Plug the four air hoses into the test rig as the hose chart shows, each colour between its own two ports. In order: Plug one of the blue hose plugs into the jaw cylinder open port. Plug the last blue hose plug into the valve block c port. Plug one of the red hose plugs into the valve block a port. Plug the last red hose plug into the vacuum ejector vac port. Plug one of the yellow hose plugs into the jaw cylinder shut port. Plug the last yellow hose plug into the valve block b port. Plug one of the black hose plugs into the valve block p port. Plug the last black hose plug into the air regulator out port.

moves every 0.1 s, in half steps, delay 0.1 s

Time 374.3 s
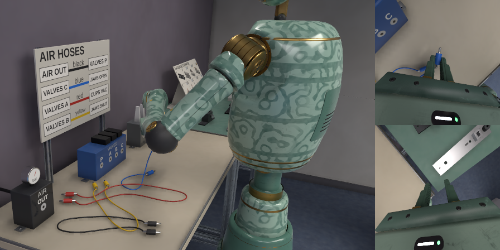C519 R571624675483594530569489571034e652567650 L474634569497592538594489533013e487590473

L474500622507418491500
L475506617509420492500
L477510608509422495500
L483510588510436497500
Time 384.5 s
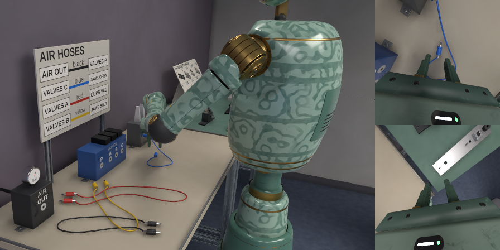C519 R571624675483594530569490571034e652567650 L472645588499595533600500502034e486593499

L504524508
L506544515
L506546515
L505538514
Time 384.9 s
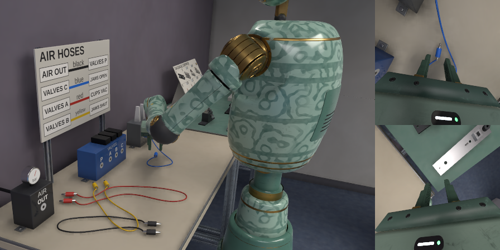C519 R571624675483594530569490571034e652567650 L473650590500595532600500502034e488594501

L503530510
L502522507
L499514504
L499510504
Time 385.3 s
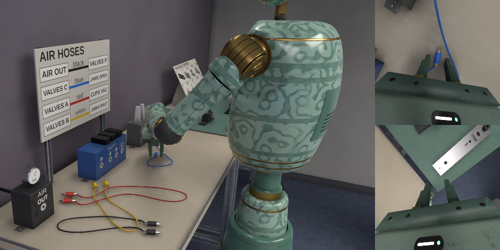C519 R571624675483594530569490571034e652567650 L473657592500595532600500502034e490596505

hold
L502504501500502500466
hold
hold
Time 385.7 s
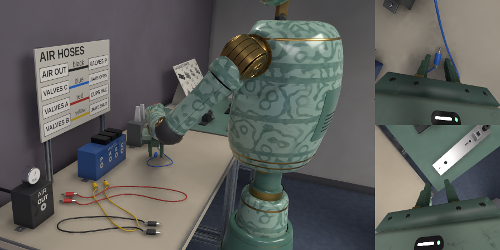C519 R571624675483594530569490571034e652567650 L473658592499595532600500502029e490596505

L504504501
L504496498
L502480497
L499462494
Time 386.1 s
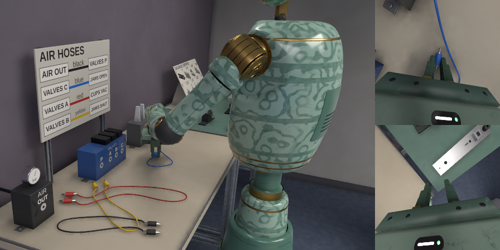C519 R571624675483594530569490571034e652567650 L473657592499595532600500501013e490596504

L501454493
L501464493
L500482497
hold
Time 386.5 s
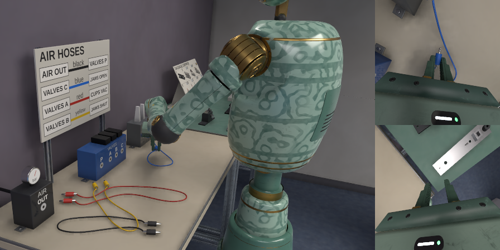C519 R571624675483594530569490571034e652567650 L474649591500595533600500502013e488594502

hold
hold
L497484498500480497500
L492468497501458496500
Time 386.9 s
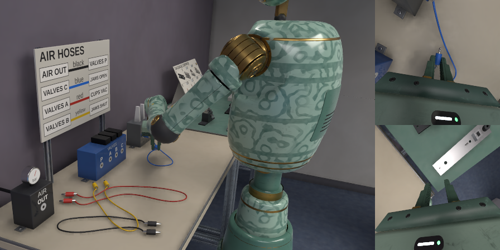C519 R571624675483594530569490571034e652567650 L473649591500595532600500501013e488594502

L488456496501442496500
L484450495502430494500
L479448491503424492500
L473452489503424492500
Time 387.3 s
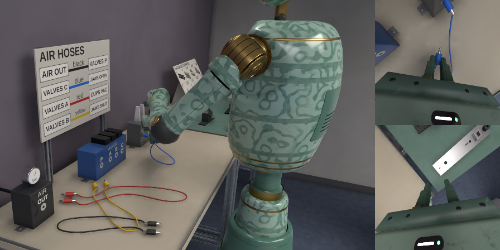C519 R571624675483594530569490571034e652567650 L470638590488594531587495549013e488594502

L462474483505424494500
L453496479506426495500
L458510480505436496500
L468512485504452498500
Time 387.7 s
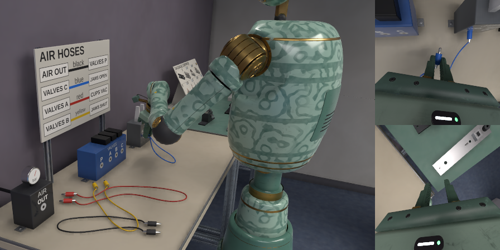C519 R571624675483594530569490571034e652567650 L461634586477594525547488587013e490596503

L483508492503474500500
L495502496502492501500
hold
L501500498500500500500
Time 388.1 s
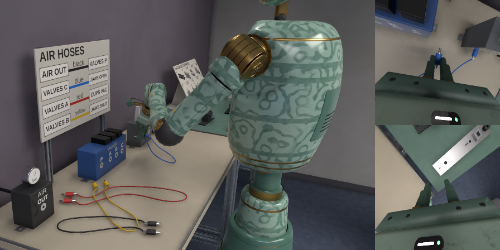C519 R571624675483594530569490571034e652567650 L458636585473594523532487594013e491596503

L498500496
L490506474
L482514451
L477528444
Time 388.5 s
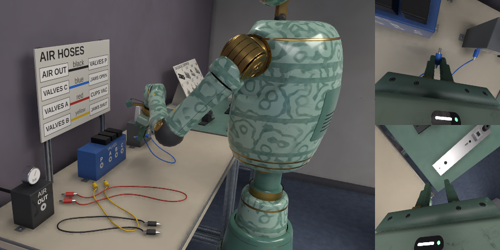C519 R571624676483594530569490571034e652567650 L457637581473594523532487594013e490597498

L476538453
L477540467
L481534482
L485522493
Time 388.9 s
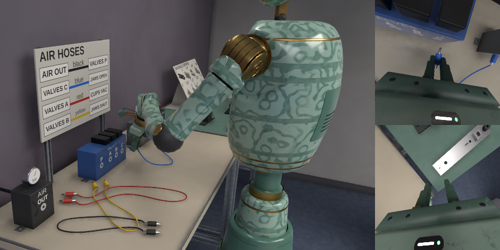C519 R571624675483594530569490571034e652567650 L451645572473594523532486594013e490597491

L487510500
L488502503
L488500506
L485498506
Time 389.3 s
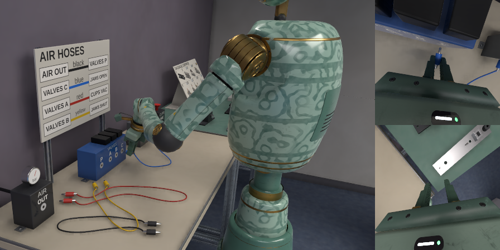C519 R571624675483594530569490571034e652567650 L449647572473594523532487594013e490597492

L484498505
L489500504
hold
L493500502502500501500
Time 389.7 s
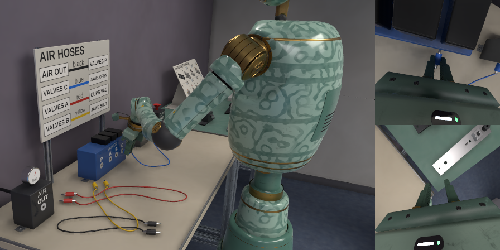C519 R571624675483594530569490571034e652567650 L446647573473594522532487594013e489596494

hold
hold
L492500504
L485500506
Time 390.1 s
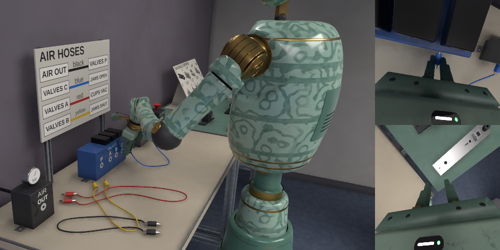C519 R571624675483594530569490571034e652567650 L446647573473594523532486594013e489596494

L478500508
L475500509
L478502508
hold
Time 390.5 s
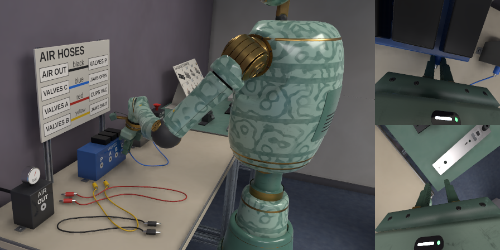C519 R572623675483594530569490571034e652567650 L444647573474594522532486594013e488595496

L493500502
L503500500
L504500498
hold
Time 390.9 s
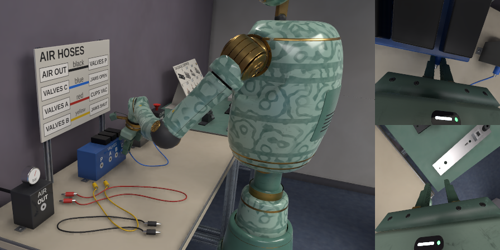C519 R571624675483594530569490571034e652567650 L444647574473594523532486594013e489595495

hold
L503500500500500500516
hold
hold
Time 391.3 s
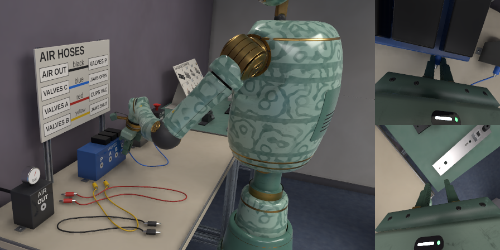C519 R571624675483594530569490571034e652567650 L445647574473593523532486594029e489596494

hold
L504480495
L511448486
L514426465500498500500
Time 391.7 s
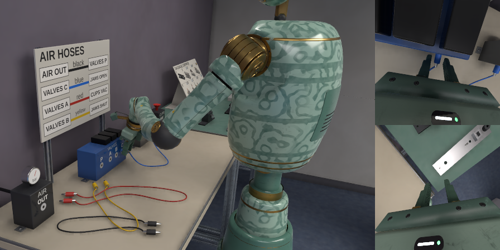C519 R571624675483594530569490571034e652567650 L445644573473593523532486594029e488595492

L515420435498494499500
L506440408496486499504
L489478387492478501500
L469508380490472500500
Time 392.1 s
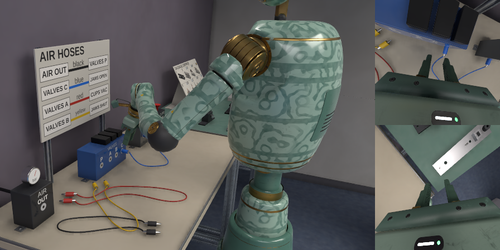C519 R571624675483594530569490571034e652567650 L448630560471593521527487595033e487593481

L455522379490468500500
L448528384490468500500
L443530387491468498500
L440530388491468498500
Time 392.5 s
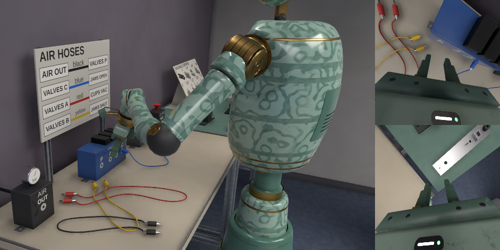C519 R571624675483594530569490571034e652567650 L437635531468594506502494600033e489587463

L441530391490470500500
L441530393493476499500
L445530399496488499500
L452524412
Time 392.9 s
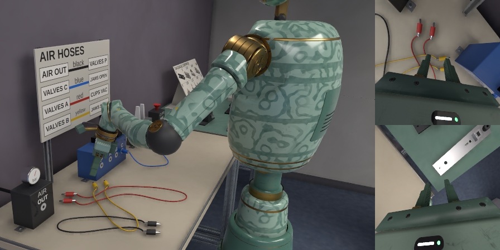C519 R571624675483594530569490571034e652567650 L424641508469595495482499598033e489582456

L463518431
L478512457
L491504483
hold
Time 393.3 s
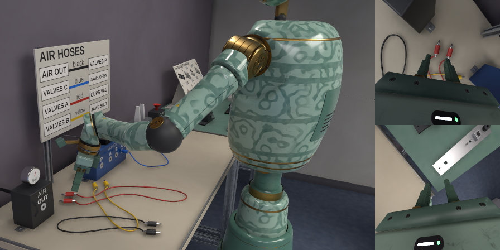C519 R571624675483594530569490571034e652567650 L417645495469595494482500598033e489580453

hold
L500500500
L496512499500502500500
L490532500
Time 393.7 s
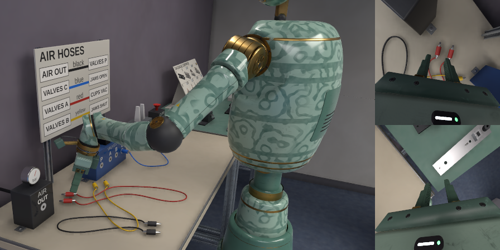C519 R571624675483594530569490571034e652567650 L416645495469595494482500598033e489580453

L487544500500504500500
L487540497
L490532497
L493522499
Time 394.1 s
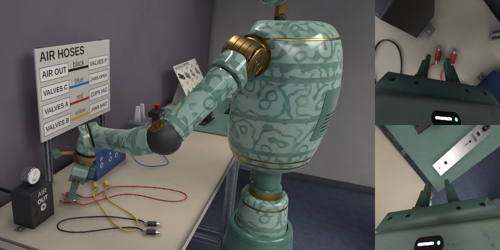C519 R571624675483594530569490571034e652567650 L413655494469595495484500599033e489584459

L494516501
L496512499
L498508499
L500504500500500503467
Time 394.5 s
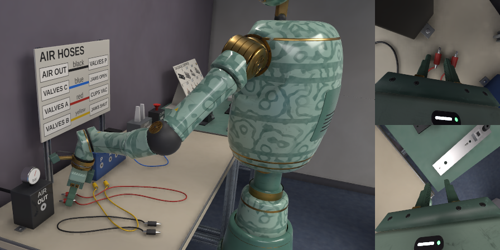C519 R571624675483594530569490571034e652567650 L412657494469595495484500599033e489585460

hold
hold
hold
L500502500
L503488500
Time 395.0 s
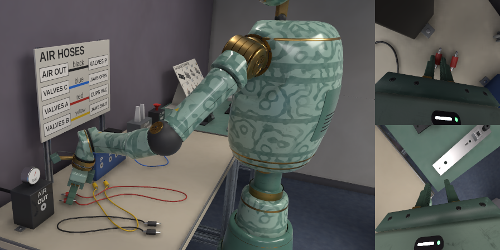C519 R571624675483594530569490571034e652567650 L412657494468595495484500599013e489585460

L504470501
L506456499
L506456499
L504474501
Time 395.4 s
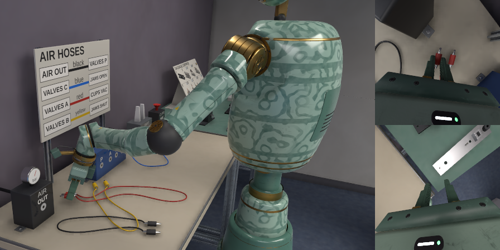C519 R571624675483594530569490571034e652567650 L413650494467594495484500599013e489582456

L502492501
hold
hold
L514468518
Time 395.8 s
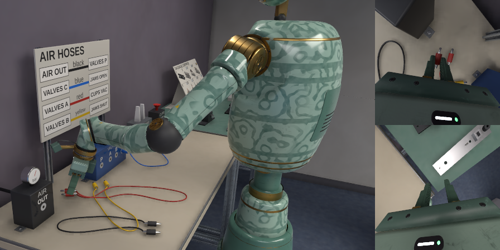C519 R571624675483594530569490571034e652567650 L414648495468595495484500599013e489582456

L527440541
L541430562501504498500
L551436580501512498500
L561460598503528500500
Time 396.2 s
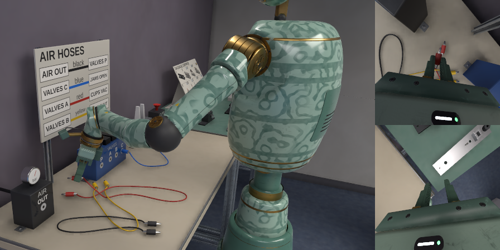C519 R571624675483594530569490571034e652567650 L421636505468595496486499599013e488580455

L566484607506540499500
L568500608507546498500
L565508602507544498500
L555510583507536498500
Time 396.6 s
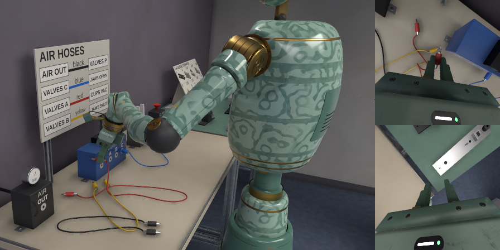C519 R571624675483594530569490571034e652567650 L435634528469595509516496599013e488585461

L539510561506526499500
L521506532503514500500
hold
hold
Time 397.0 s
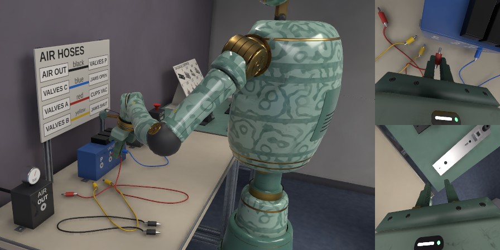C519 R571624675483594530569490571034e652567650 L442636539472594516532493594013e489588464

hold
hold
L507506521
L512514540502500501500
L511526544
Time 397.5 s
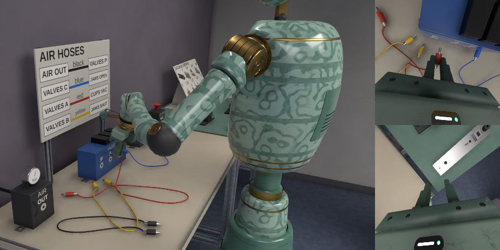C519 R571624675483594530569490571034e652567650 L443637542472595516532493594013e489590468

L508538539
L501540531
L496534522
L491520511
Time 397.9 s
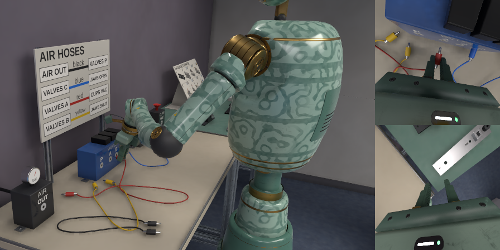C519 R571624675483594530569490571034e652567650 L444644549471594517532493594013e490593474

L488508506
L486502505
L486502505
L486500505
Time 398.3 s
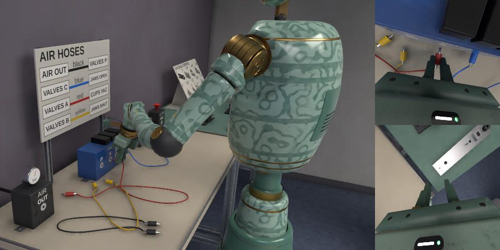C519 R571624675483594530569490571034e652567650 L441647551471594517532493594013e490594477

L484498505
hold
hold
L493500502
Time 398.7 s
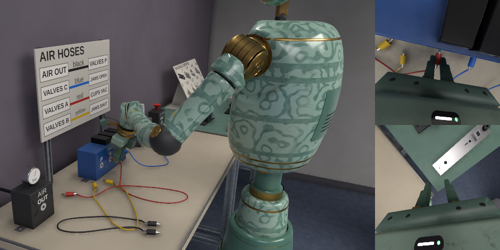C519 R571624675483594530569490571034e652567650 L439647551472594517532493594013e489594479

hold
hold
L490500503
L482500507
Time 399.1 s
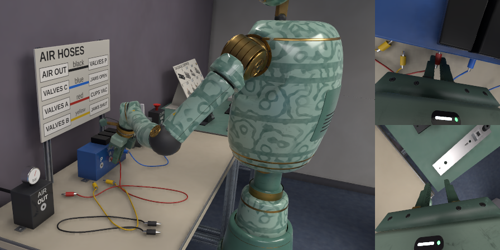C519 R571624675483594530569490571034e652567650 L438647552471594517532493594013e489594479

L478500508
L475500509
L478500508
L484500505
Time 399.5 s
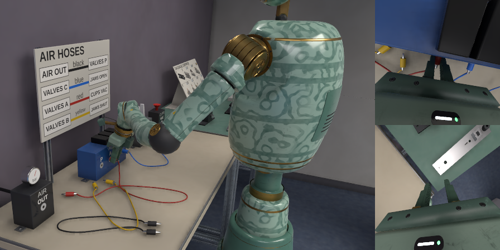C519 R572623675483594530569490571034e652567650 L437647552473595516532493594013e488593481

L493500502502500504500
L501500498
L503500500
L503500500
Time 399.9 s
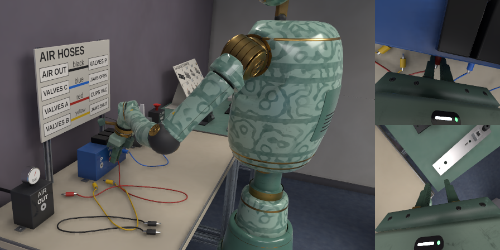C519 R571624676483594530569490571034e652567650 L437647552471594517532493594013e488594480

hold
hold
L503500500500500500516
hold
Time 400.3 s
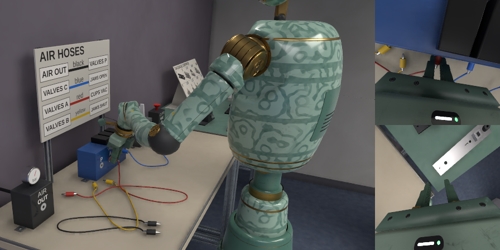C519 R571624675483594530569490571034e652567650 L437647552471594517532493594025e488594479

hold
hold
L501492498
L508464493
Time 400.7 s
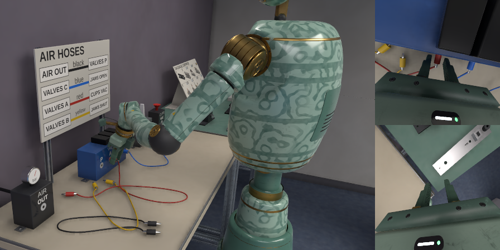C519 R571624675483594530569490571034e652567650 L438646552471594517532493594029e489594479

L513432483500498500500
L516420457499488502500
L513426431498476503504
L488468407495464504500
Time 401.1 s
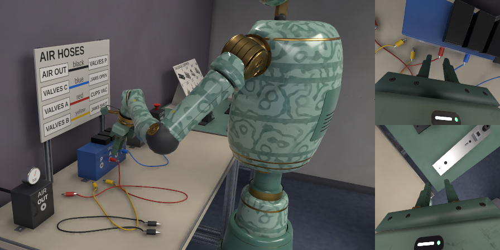C519 R571624675483594530569490571034e652567650 L441631543468594514524494597033e487589470

L462512392494458505500
L439536392494454505500
L429542399494456505500
L429544409495466504500
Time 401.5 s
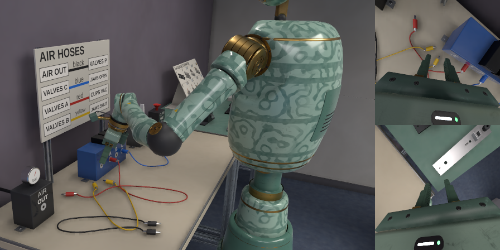C519 R571624675483594530569490571034e652567650 L431635523463593500495498600033e489587462

L433540417496478502500
L446532433
L461524452499498502500
L478512476
